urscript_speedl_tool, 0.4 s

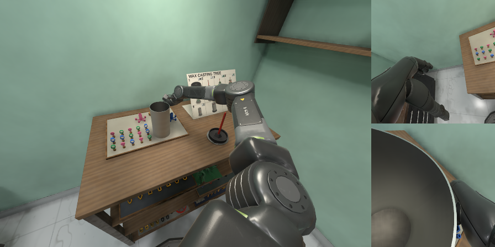R -116 477 627, -16 97 -18, -76 0 65, 6, tips 15 31 124, 16 60 125, 6 44 74, -10 40 66, -21 39 59. L -281 20 89, 0 100 -1, 75 0 -66, 96, tips 15 12 123, 21 -106 124, 4 -106 125, -13 -107 122, -28 -104 102. Head -49 37. Camera 530, 4 64 77, 100 -6 0

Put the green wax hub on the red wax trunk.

speedl(in_tool([0.005, 0.001, -0.020, 0.00, 0.00, 0.00]), a=5) # right
rq_move(255) # right
set_thumb([0.004, 0.021, -0.006]) # right
set_index([0.004, -0.017, -0.006]) # right
set_middle([0.000, 0.000, -0.012]) # right
set_ring([0.000, 0.000, -0.007]) # right
set_little([0.002, 0.000, -0.006]) # right
speedl(in_tool([0.000, 0.000, 0.000, 0.00, 0.00, 0.00]), a=5) # left
rq_move(0) # left
set_thumb([0.000, 0.000, 0.000]) # left
set_index([0.000, 0.000, 0.000]) # left
set_middle([0.000, 0.000, 0.000]) # left
set_ring([0.000, 0.000, 0.000]) # left
set_little([0.000, 0.000, 0.000]) # left
set_head([0.00, 0.00])
